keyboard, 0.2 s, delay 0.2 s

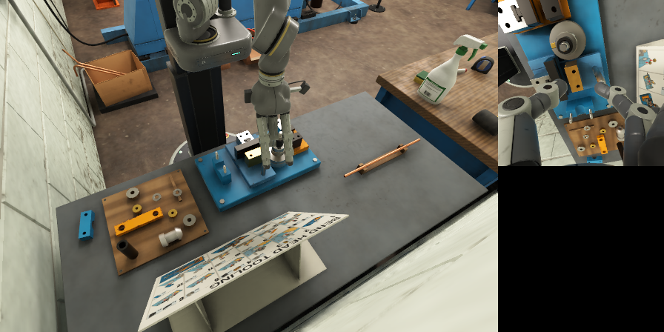R 65 537 512, 3 100 -4, 18 -4 -98, 41, tips 0 -33 176, 30 121 160, 0 31 178, -30 120 160. Base. Camera 729, 2 81 59, 100 -2 0

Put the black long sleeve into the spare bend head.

> a38 f3 s31 e3
